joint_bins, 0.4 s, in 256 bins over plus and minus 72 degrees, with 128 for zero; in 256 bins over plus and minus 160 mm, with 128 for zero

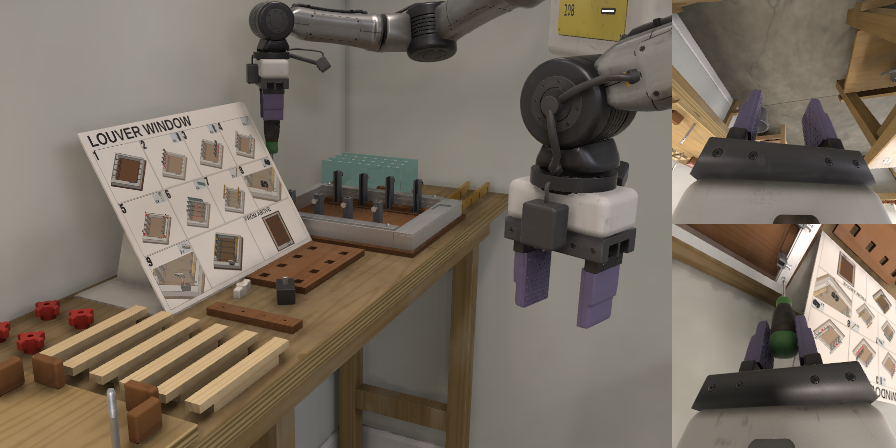R joints 36 62 -33 90 68 -95 9, 499 -496 241, 2 2 -100, -12 99 1, 29. L joints 32 91 -67 137 64 -66 86, 266 401 200, 0 1 -100, -57 82 0, 52. Torso joints 590. Base. Camera 527 1003 453, -10 -95 -28, -99 10 0

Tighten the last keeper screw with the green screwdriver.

131 130 122 128 131 132 59 53 128 128 128 128 128 128 128 140 128 128 128 128
